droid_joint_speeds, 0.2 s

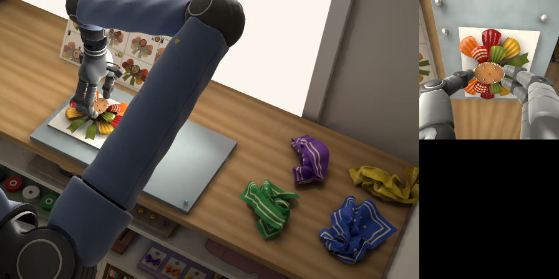R joints 122 9 -117 106 -61 25 6, 682 92 74, -1 0 -100, -100 2 1, 60, tips 0 -43 177, 15 39 178, -15 39 178. Torso joints 555. Camera -436 -730 1416, 63 27 -73, 47 -88 8

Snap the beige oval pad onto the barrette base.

[0.00, 0.00, 0.00, 0.00, 0.00, 0.00, 0.00, 0.56, 0.000, -0.015, 0.000, 0.000, 0.017, 0.000, 0.000, 0.017, 0.000, 0.000]
